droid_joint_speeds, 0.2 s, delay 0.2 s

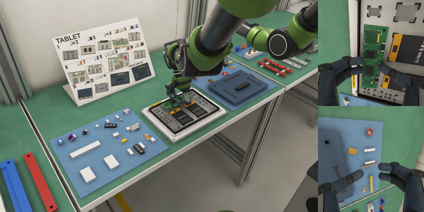R joints 10 19 72 -9 -106 -13, 600 -330 93, 39 -6 -92, 92 8 39, 29, tips 0 -24 129, 12 23 130, -12 23 130. L joints -29 31 41 14 -99 28, 525 -40 26, 17 0 -99, -99 -1 -17, 30, tips 0 24 129, 12 -23 131, -12 -23 131. Torso joints 814. Base. Camera -127 552 722, 61 -47 -64, -59 -80 2

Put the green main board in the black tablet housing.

[0.00, 0.00, 0.00, 0.00, 0.00, 0.00, 0.77, 0.000, 0.000, 0.000, 0.000, 0.000, 0.000, 0.000, 0.000, 0.000, 0.03, 0.03, -0.08, -0.01, 0.04, -0.04, 0.88, 0.000, 0.000, 0.000, 0.000, 0.000, 0.000, 0.000, 0.000, 0.000, 0.000, 0.000, 0.000, 0.00]
